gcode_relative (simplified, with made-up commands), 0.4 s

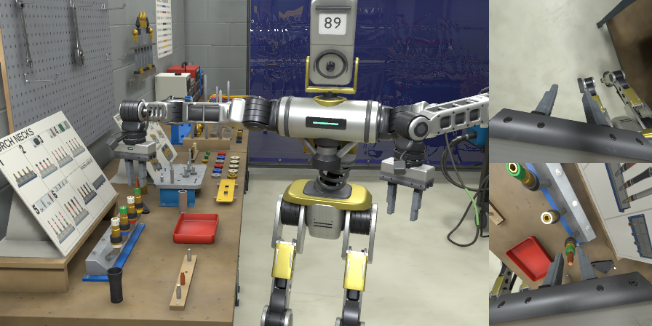R 324 -508 163, 0 0 -100, -5 -100 0, 27. L 375 223 182, 0 0 -100, -46 -89 0, 47. Base. Camera 1493 156 618, -92 -27 -29, -28 96 1

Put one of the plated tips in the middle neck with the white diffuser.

T1 G91 G1 X-0.1 Y0.1 Z10.7 A0.0 B0.0 C0.0 S28.6
